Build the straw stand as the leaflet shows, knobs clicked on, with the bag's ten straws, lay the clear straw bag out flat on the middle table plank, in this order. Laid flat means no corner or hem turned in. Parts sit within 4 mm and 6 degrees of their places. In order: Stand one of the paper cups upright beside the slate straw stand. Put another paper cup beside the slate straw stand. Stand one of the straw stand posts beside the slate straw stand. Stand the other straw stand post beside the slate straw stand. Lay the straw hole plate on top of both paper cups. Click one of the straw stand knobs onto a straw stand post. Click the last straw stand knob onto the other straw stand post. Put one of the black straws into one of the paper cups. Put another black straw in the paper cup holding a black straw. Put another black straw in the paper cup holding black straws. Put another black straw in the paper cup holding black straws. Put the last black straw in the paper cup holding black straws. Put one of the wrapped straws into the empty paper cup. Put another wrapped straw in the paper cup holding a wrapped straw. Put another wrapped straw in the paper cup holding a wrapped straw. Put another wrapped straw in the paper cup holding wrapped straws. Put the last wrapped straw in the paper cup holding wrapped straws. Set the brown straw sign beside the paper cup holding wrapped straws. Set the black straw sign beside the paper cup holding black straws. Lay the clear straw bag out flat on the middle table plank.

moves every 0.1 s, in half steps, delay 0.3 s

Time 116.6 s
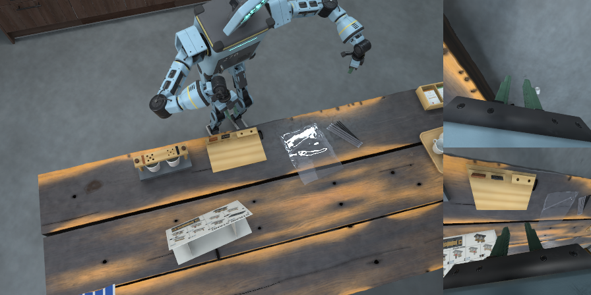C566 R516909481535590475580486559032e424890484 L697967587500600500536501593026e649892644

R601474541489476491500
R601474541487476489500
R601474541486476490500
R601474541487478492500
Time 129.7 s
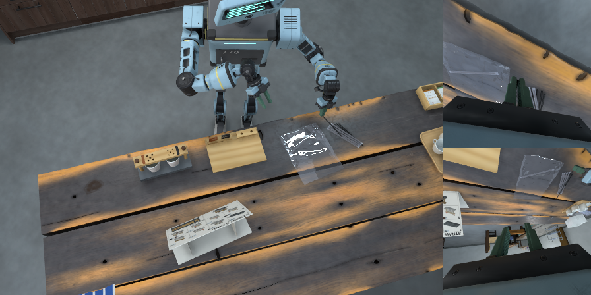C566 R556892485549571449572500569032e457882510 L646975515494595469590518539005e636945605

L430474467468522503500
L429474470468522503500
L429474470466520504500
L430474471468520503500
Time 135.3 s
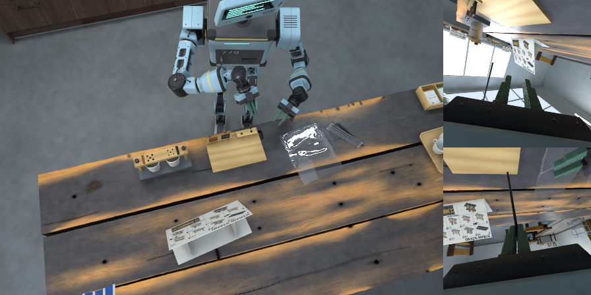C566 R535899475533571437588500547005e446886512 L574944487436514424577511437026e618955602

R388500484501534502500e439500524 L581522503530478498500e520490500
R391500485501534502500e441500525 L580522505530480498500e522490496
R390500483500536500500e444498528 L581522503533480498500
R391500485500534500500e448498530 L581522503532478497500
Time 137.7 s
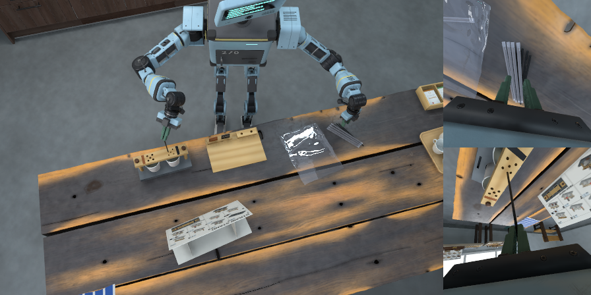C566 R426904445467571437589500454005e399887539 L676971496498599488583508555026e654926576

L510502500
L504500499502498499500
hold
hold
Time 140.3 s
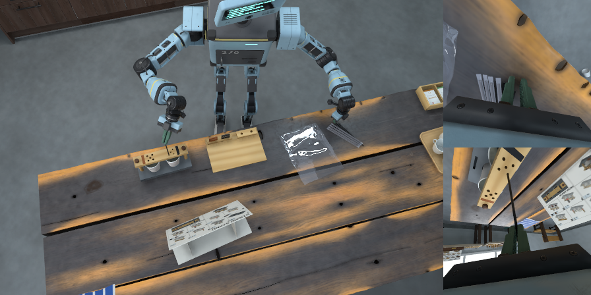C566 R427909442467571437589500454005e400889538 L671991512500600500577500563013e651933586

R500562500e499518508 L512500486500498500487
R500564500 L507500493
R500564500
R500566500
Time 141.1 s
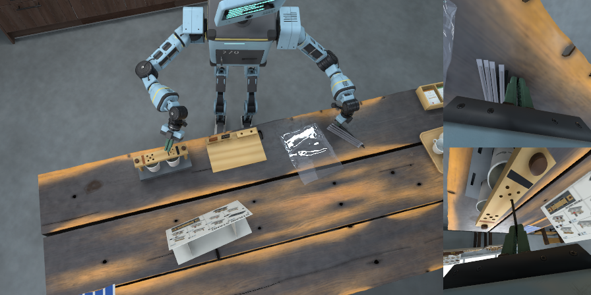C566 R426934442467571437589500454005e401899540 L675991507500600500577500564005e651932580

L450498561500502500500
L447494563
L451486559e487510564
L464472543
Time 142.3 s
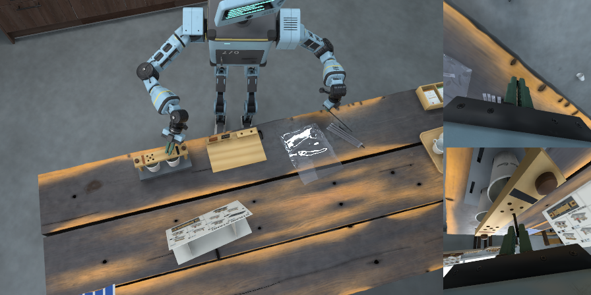C566 R427942442467571437589500454010e401902541 L658982527500600500577500564005e649934603

R517470524500490500523 L475490486487508502500
R540452538499482498500e477474519 L458484479478514501500
R563446546499474498500 L445480471471520501500
R584450541500472500500 L438478465470522502500
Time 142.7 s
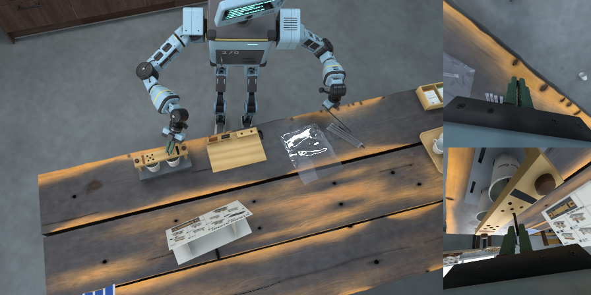C566 R427940443468571437590501456010e401902541 L657981526499600497578502562005e649934603

R600460534503472500500 L436478465468522503500
R607464526502472499500 L436478465468522503500
R607466526500472500500e521492470 L436476465467522502500
R606466528500472500500e526488467 L436476465467522502500
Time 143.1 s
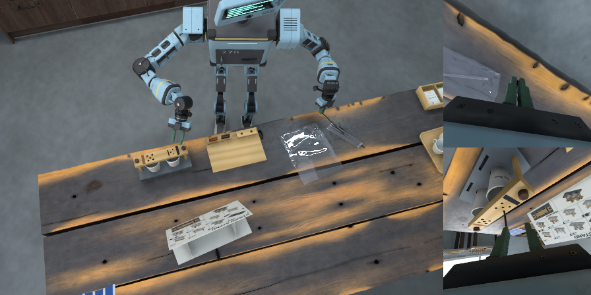C566 R442929452481570432596500473033e397897544 L645977520497597477586514549005e645936607

R606466528502472499500e532492465 L436476465468522503500
R606464528502472499500e536492462 L434474466468522503500
R606466528500472500500e540492459 L435474468468522503500
R604468529500472500500e544492459 L435474468467522502500
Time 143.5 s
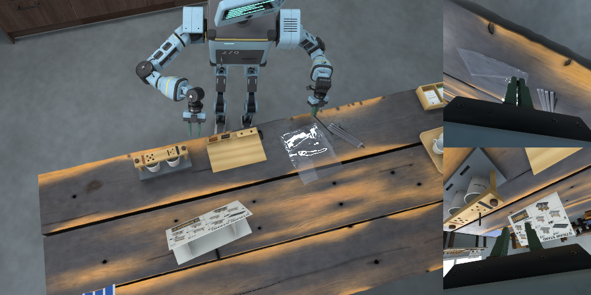C566 R465921458495570429600500493033e401896538 L631972512490589455592525529005e640940611

R607464529500472500500e550488459 L435474468467522502500
R606466528502472499500e554486459 L433474469468522503500
R606464528500472500500e557484459 L433472469468522503500
R604468529500474500500e561486461 L433474469468522503500
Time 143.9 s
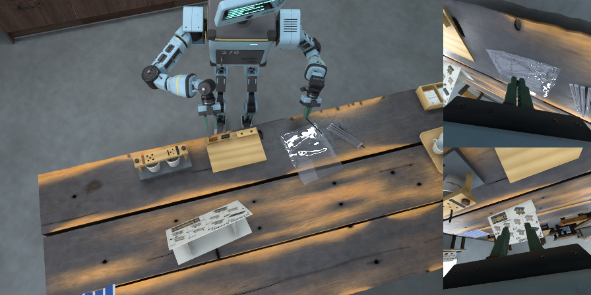C566 R488914465510571430599500514033e410894529 L617966505480576438595531507005e635944613

R605464530499474498500e565482463 L433470469467522502500
R605466530502472499500e567480467 L433472472467522502500
R605468530502472499500e568480468 L434474473468522503500
R604462529499472498500 L436472472468522503500
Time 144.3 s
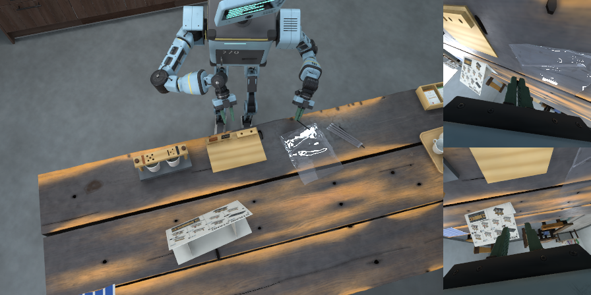C566 R510906471523571433594500534033e423891521 L603960498468559426594531484005e630946613

R605466530500472500500 L434472473468522503500
R603464530500472500500 L434470473468522503500
R597468529499474498500 L434472473467522502500
R581472523499480498500 L434472473468522501500
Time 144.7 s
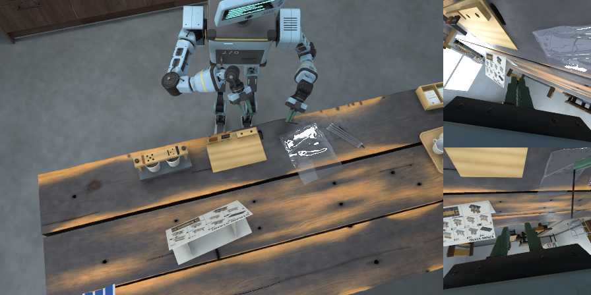C566 R533899478537571440585500552033e438887514 L588954492454540421589526462005e629948610

R560480519500484500500 L434472476470522502500
R537488510500490500500 L434472476470524502500e525490443
R518494504499494498500 L439474477470522502500
R508496504 L450478482474516501500
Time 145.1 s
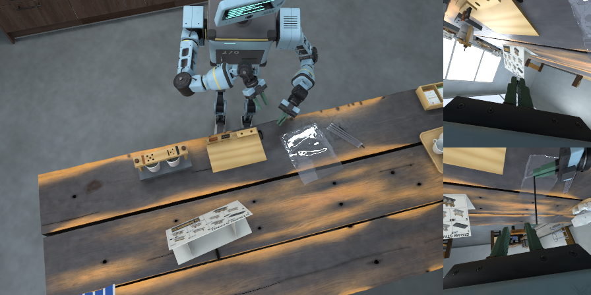C566 R552893484546571447575500566033e453883511 L574948486441520422581515443005e631949603

R504498502 L463486487481512501500
L475490493488508501500
L485494496493506500500
hold
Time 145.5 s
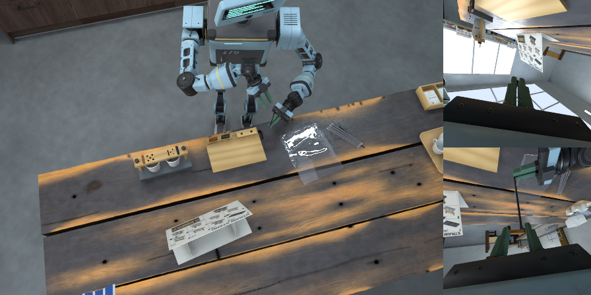C566 R556891485549571449572500569033e457881510 L562943482430504428572503430005e635947591

L499498498
hold
hold
hold
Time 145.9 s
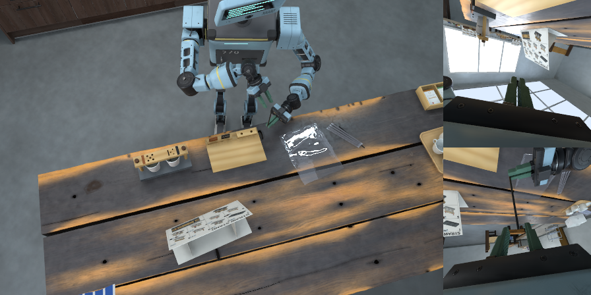C566 R557891485549570449572500569033e458881510 L559942481428500431569500428005e633948588

R507510493500500500488
R514520485
R520528480
R523530481e514508500
R520526483
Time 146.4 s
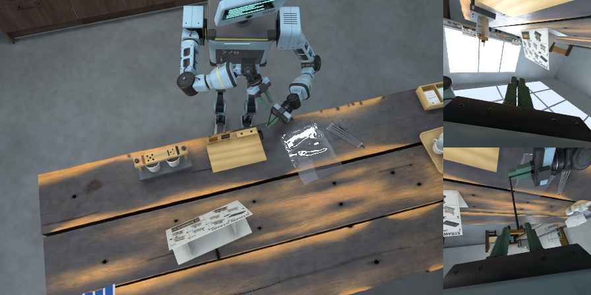C566 R557892485549570449572500569033e458882510 L559941481428500431569500428005e633948588

R512518486500500500500
R507510493
hold
hold
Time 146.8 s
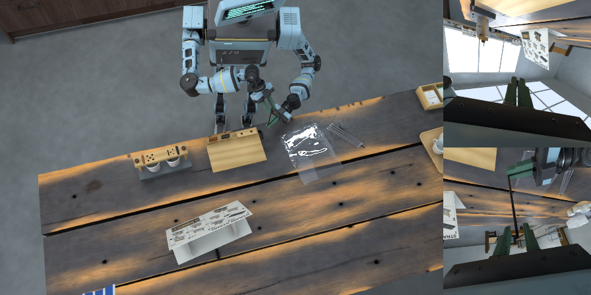C566 R561898480549571449572500569021e461884510 L559942481428500431569500428005e633948588

R498500501500500500480
hold
R500500500
hold
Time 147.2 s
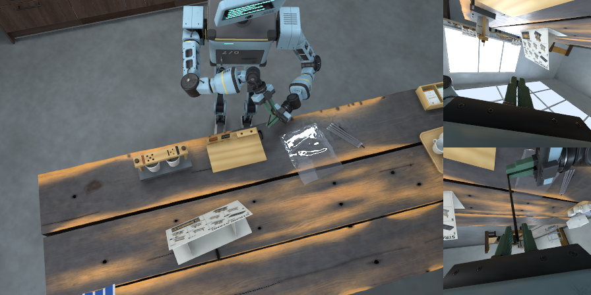C566 R562899480549571449572500569021e462884510 L559941481428500431569500428005e633948588

hold
hold
L500500500500500500521
hold
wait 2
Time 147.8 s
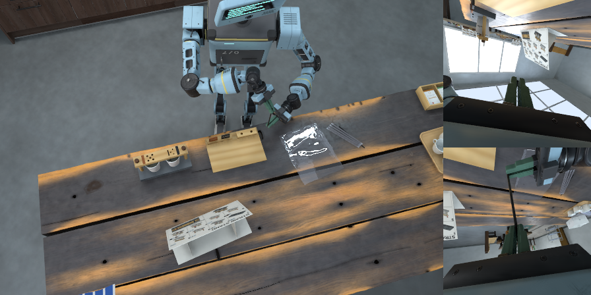C566 R562899480549571449572500569005e462885510 L559941481428500431569500428005e633948588

hold
hold
R489500498500504500500 L505500507
R472500495500510500500 L517500517
R441500490500518500500 L530502525504496499500
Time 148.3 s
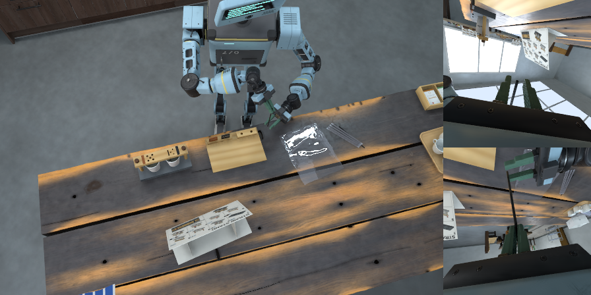C566 R562899480549571449572500569005e462884510 L559941481428500431569500428026e633948588

R412500487500526500500 L540506525514490500500
R394500482500532500500 L550508518522486499500
R387500480501534502500e429496511 L560514509526482499500
R386500481501536502500e429494514 L571520503529478499500
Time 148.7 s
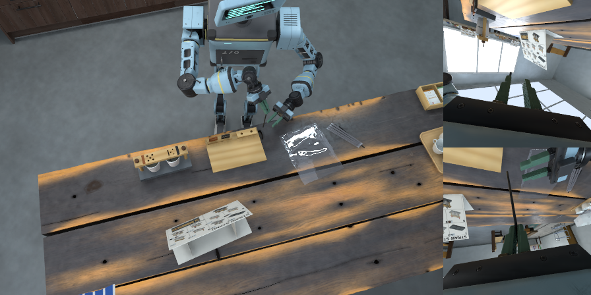C566 R553899478544570444579500562005e457885510 L564942485429502429571502429026e636947592

R387498483501536502500e431496517 L574522501532478499500
R387500483500534500500e434500521 L576524502533478498500
R387500483500534500500 L577522501532476499500
R385502484501536502500 L578524503532476499500
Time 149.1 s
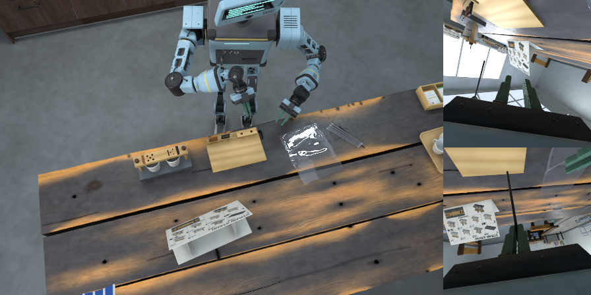C566 R532899474530571436590500543005e442885513 L576945486438516423579513440026e641942600

R386498486501536502500 L576522502532478499500
R385498484501536502500 L577522504533478498500
R388500484498534501500e442494532 L575522505533478498500
R386500486498534501500e443492534 L575522505530478498500
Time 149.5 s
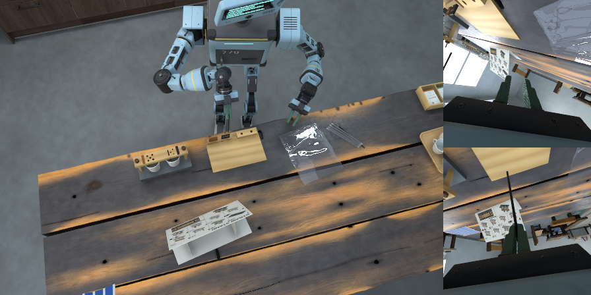C566 R504899470511571430599500515005e427886518 L594950487453537420588526461026e639943605

R385500487500536500500e447496536 L577522504530476498500
R386498486501536502500e454498535 L575520505532476499500
R386498486501536502500e457496536 L576520507532478499500
R388502484500534500500e461498535 L576522507533478498500
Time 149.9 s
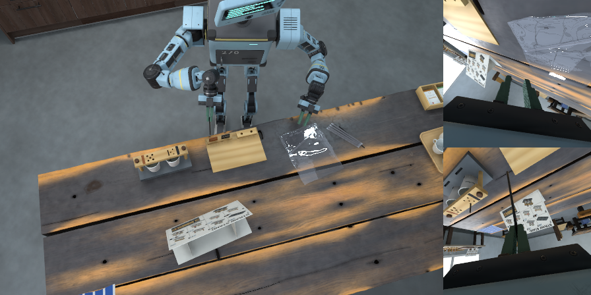C566 R483899467495570429600500492005e415885525 L609955488465554424593532480026e642940605

R393504481500534500500e466500532 L575522508533478498500
R404504475498528501500e473500527 L576518510530478498500
R423508472500514500500e476502525 L576520510530478498500
R435512468500504500500e479504522 L576522510533478498500
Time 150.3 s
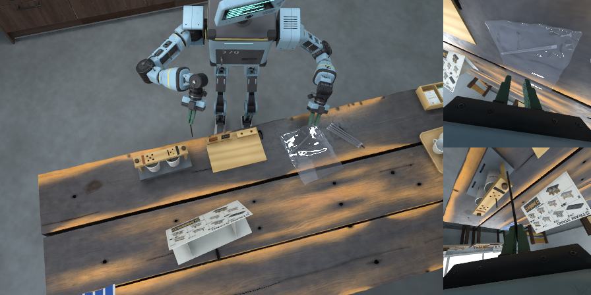C566 R455899464475571434593500464005e405885532 L627960490479574436594533507026e647936601

R440512464e482502520 L575518508533478498500
R443512462 L576518510532478497500
R452512463 L574518511530478498500
R463510472 L573518512532478499500
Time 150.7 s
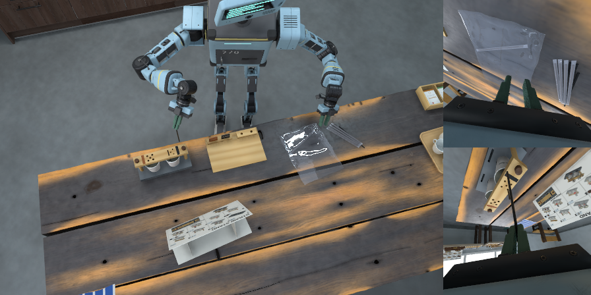C566 R440900458468571437589500455005e399885538 L641964492488586450592529526026e652931595

R476506483 L573518512532478499500
R489502491 L574518511532476497500
R494502495 L573518512532478497500
L564514511526480499500
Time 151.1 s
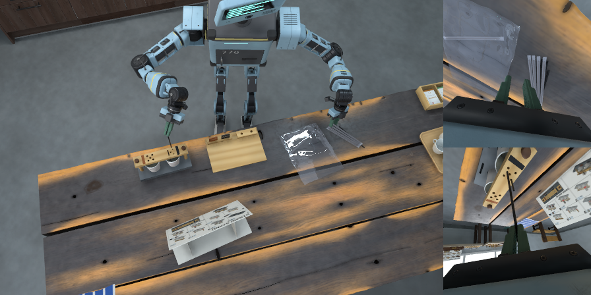C566 R429903450468571437589500455005e397886540 L659968494496596473585517549026e657924587

L551510510522484499500
L535506507516490498500
L520504503509494499500
L508502501
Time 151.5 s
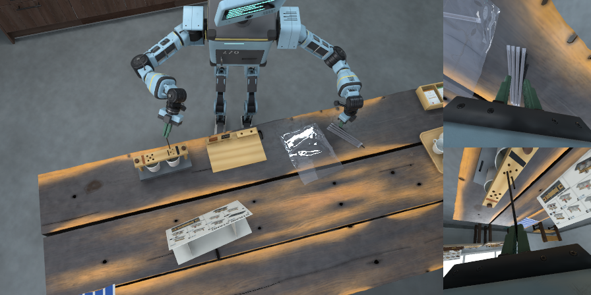C566 R428903449468571437589500455005e397886541 L674972497500600494576505564026e659920577

L503502500502498499500
hold
hold
L500500500
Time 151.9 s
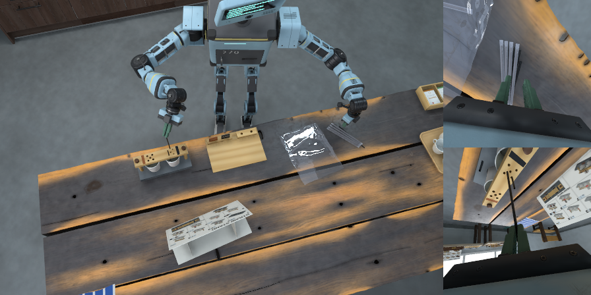C566 R428903449468571437589500455005e397886541 L678972497500600500574500567026e658918572

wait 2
R494504499 L490508510500500500489
R487510499 L476520522
R484512499 L459536539501498502500
R487512499 L446546551
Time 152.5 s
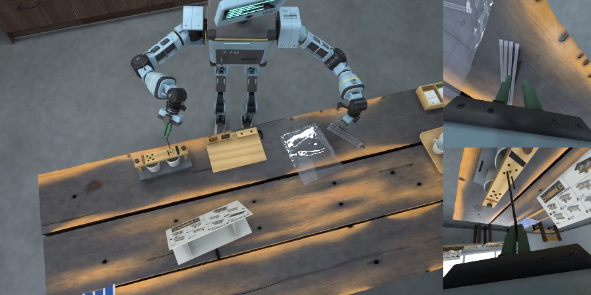C566 R428903449468571437589500455005e397886541 L678973498501600500574500568026e658918572

R490512497 L444548552500498500500
R494512495 L451546545500496500500
R495512496 L468542531
R499510498 L486536515
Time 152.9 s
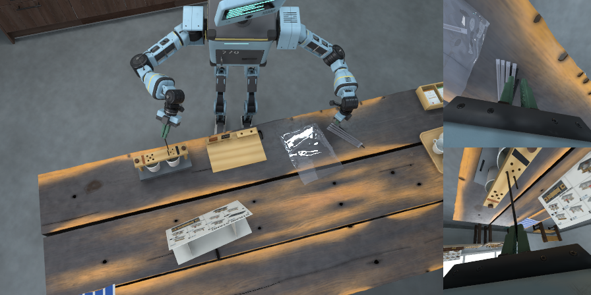C566 R425906449468571437589500455005e396887542 L668981507500600500573500569015e658922581

R500506500 L493528505
L498518501
R500502500 L500510500
hold
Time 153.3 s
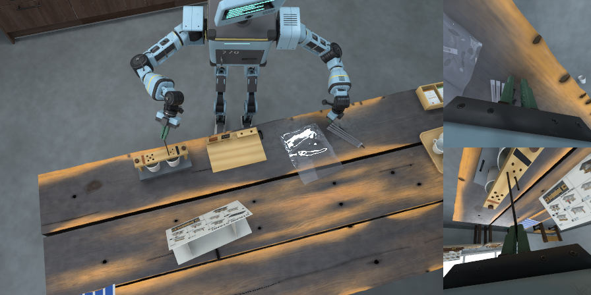C566 R424908448468571437589500455005e396888543 L662989512500600500572500570015e656925588

L500502500
hold
hold
R500514500 L507500493
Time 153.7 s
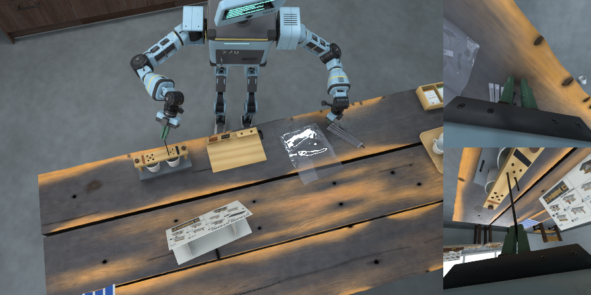C566 R424909448468571437589500455005e396888543 L662991512500600500572500570015e656927588

R500530500 L517500486
R500544500 L520500480
R500548500 L519500479
R500556500e499514506 L518500480
R500562500 L516500484500500500485
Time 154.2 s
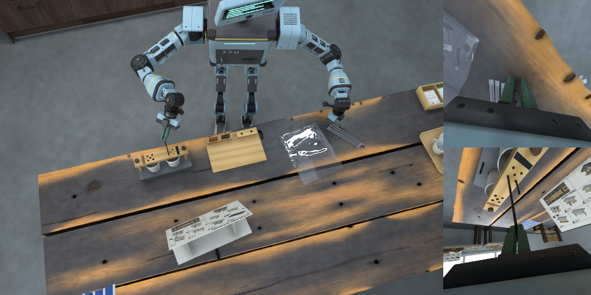C566 R424913448468571437589500455005e396889543 L664991510500600501572500570015e656927586

R500564500 L510498490
R500566500 L503500498
R500564500
R500562500
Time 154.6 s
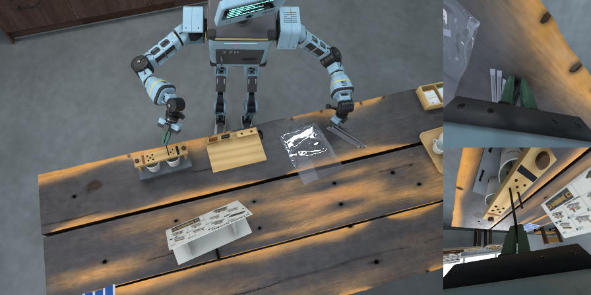C566 R424923448468571437589500455005e396893544 L668991506500600501572500570014e655926582

R500548500
R501534502500500500514
R501516502500502500505
hold
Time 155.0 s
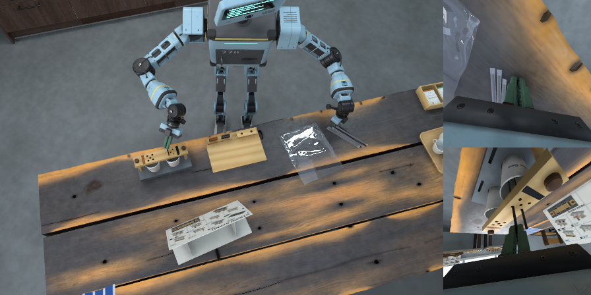C566 R424939448468571437589500455005e396899545 L668991506500600501572500570005e655926581

R500500500500500500500
hold
hold
L487500512
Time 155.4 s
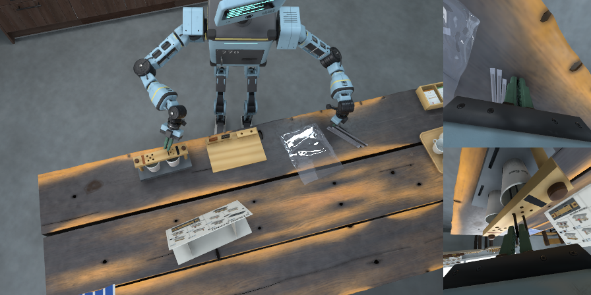C566 R424942448468571437589500454010e397901545 L668991506500600501572500570005e655926581

L471500528
L455500547
L444500560
L438500564500500500500
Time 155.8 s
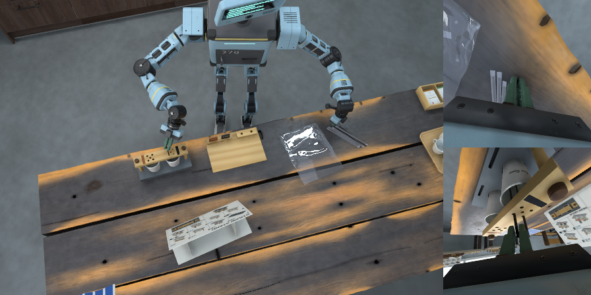C566 R424942448468571437589500454010e397901546 L666991508500600500572500570005e655926582

L436500565
L436500565
L438500564
L440496560
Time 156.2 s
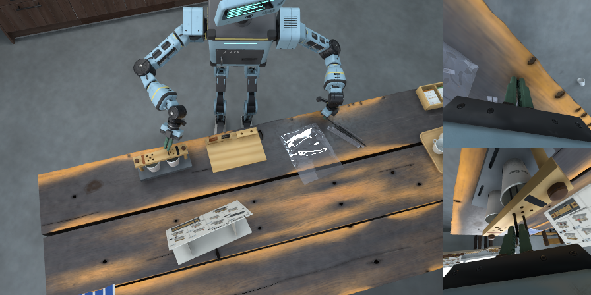C566 R424942448468571437589500454010e397901546 L654991520501600500572500570005e656926595

L445488554
L459472542
L475460527
L488466514
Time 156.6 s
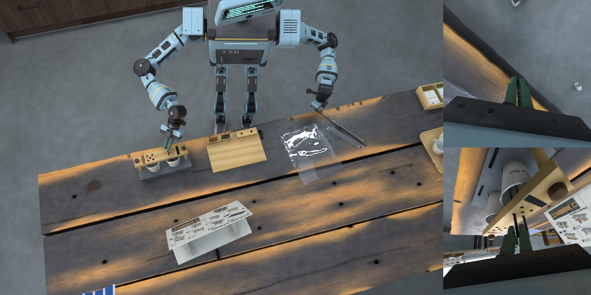C566 R424942448468571437589500454010e397901546 L643990532500600500572500570005e653926608

L495480506
L497490502
L498496501
hold
